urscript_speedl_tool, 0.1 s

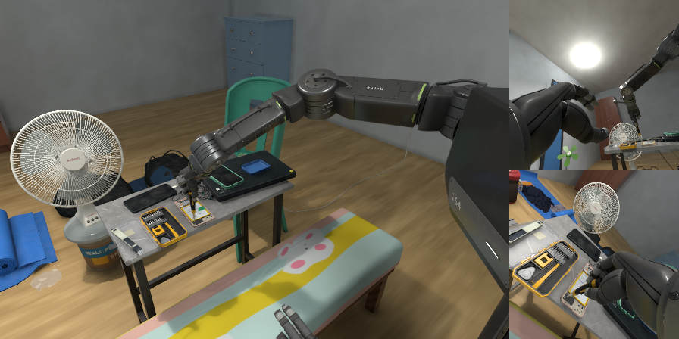R -175 496 711, 1 100 5, -64 -4 76, 6, tips 12 30 104, 19 48 105, 5 49 104, -9 36 47, -18 35 42. L 58 492 328, -44 19 88, 43 90 1, 40, tips 13 -13 104, 20 -66 105, 5 -66 105, -9 -34 56, -18 -33 50. Camera 602, 0 50 87, 100 0 0

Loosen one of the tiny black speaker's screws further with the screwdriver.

speedl(in_tool([0.004, -0.003, -0.003, 0.02, -0.04, 0.25]), a=5) # right
rq_move(255) # right
set_thumb([0.014, -0.002, -0.006]) # right
set_index([0.000, 0.000, 0.000]) # right
set_middle([0.000, 0.000, 0.000]) # right
set_ring([0.000, 0.000, 0.000]) # right
set_little([0.000, 0.000, 0.000]) # right
speedl(in_tool([-0.005, 0.000, -0.002, 0.00, 0.00, 0.00]), a=5) # left
rq_move(128) # left
set_thumb([0.000, 0.000, 0.000]) # left
set_index([0.000, 0.000, 0.000]) # left
set_middle([0.000, 0.000, 0.000]) # left
set_ring([0.000, 0.000, 0.000]) # left
set_little([0.000, 0.000, 0.000]) # left
